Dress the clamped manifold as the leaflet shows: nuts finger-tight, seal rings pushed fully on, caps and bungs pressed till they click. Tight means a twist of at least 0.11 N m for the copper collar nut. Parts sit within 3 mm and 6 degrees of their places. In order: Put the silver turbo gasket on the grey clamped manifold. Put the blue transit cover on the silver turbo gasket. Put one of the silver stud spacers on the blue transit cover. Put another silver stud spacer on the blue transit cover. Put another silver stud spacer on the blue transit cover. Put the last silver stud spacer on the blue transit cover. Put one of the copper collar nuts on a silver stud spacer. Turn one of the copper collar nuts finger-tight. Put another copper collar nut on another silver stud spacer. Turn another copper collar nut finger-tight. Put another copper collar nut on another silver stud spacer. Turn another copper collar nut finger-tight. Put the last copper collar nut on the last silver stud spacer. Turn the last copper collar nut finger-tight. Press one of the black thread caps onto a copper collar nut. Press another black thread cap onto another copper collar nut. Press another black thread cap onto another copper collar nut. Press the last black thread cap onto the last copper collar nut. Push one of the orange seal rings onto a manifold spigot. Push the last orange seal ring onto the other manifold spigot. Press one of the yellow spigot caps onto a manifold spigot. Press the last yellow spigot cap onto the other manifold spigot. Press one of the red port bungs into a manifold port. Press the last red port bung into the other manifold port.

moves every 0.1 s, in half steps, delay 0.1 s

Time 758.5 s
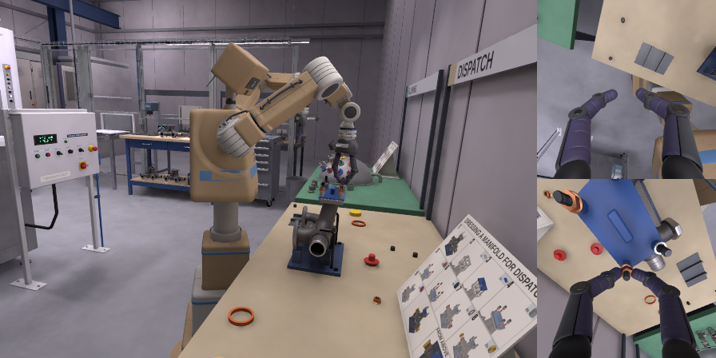C512 R568561530500600500449500586011t500486646i500514646e535479487 L540543649500600500516500401026t500522646i500479647e485468663

R496498498500614500500e502504506
R496498498500618500500e502504506
R497498500500614500500e501502504
R497498500500618500500e503504503
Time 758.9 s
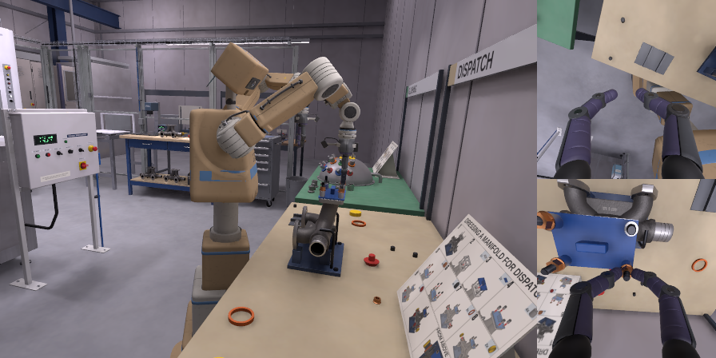C512 R568561530500600500533500594011t500486646i500514646e535479487 L540543649500600500516500401026t500522646i500479647e485469663

R496498498502614499500e501502502
R496498498502614499500
R497498500500608500500t500510496i500487495e508512501
R497498500500566500500t500503499i500495499
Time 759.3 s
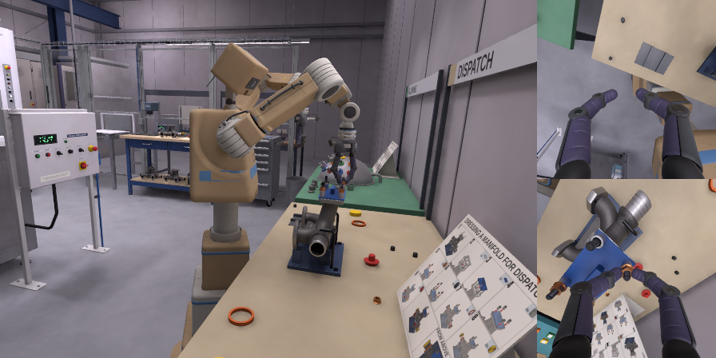C512 R568561530500600500593500537011t500486646i500514646e535480486 L540543649500600500516500401026t500522646i500479647e485469663

R497498500500524500500t500499500i500501500
Rt500496500i500503500
Rt500495500i500504500
R497498497
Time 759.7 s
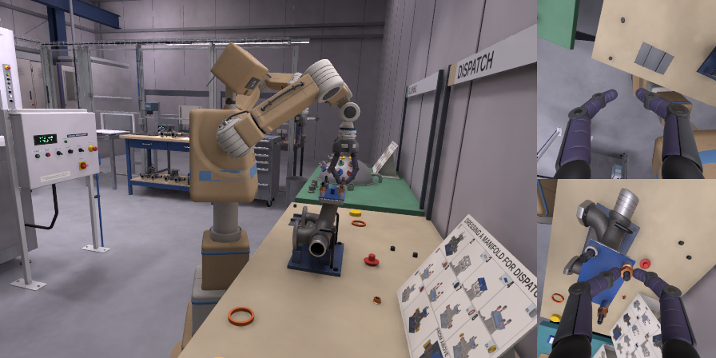C512 R568561531500600500598500517017t500483646i500517646e536481487 L540543649500600500516500401026t500522646i500479647e485468663

Rt500497500i500502500
Ri500501500
Ri500501500
Rt500499500
Ri500501500
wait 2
R497498500502452499500
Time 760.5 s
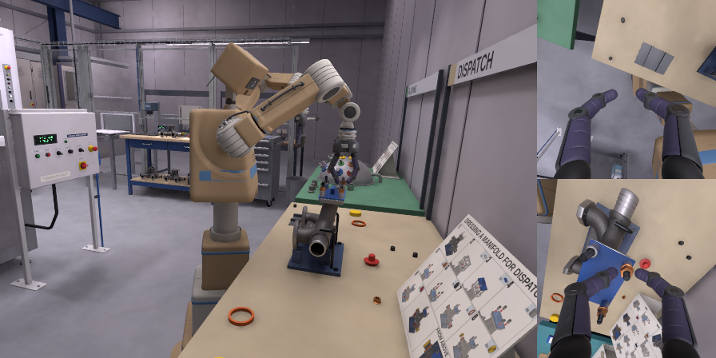C512 R568561530500600500598500518024t500479646i500520646e536481486 L540543650500600500516500401026t500522646i500479647e485468663

R497498500502404499500
R496498498500386500500e486482511
R496498498500382500500
R497496497500384500500
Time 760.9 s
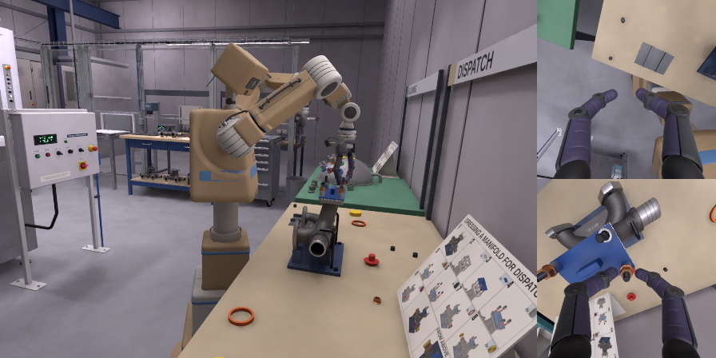C512 R568561531500600500565500576024t500479646i500520646e534479487 L540543649500600500516500401026t500522646i500479647e485469663

R497496497500384500500
R496498498500386500500
R497498500500386500500
R499498498500382500500e501500507
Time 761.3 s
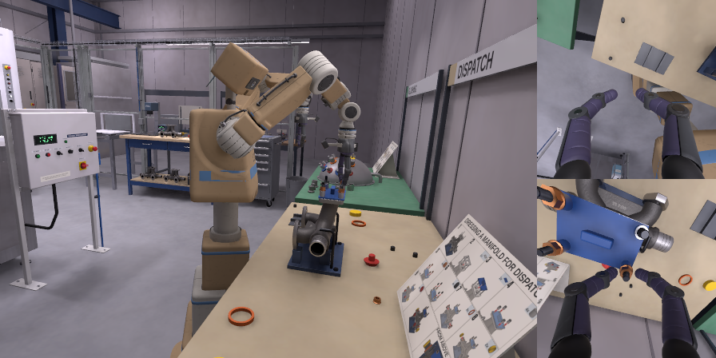C512 R568561531500600500484500599025t500479646i500520646e531475488 L540543649500600500516500401026t500522646i500479647e485469663

R497498497500384500500e506506501
R497498497500384500500
R497498497500384500500e501502504
R496496498500384500500e504504502
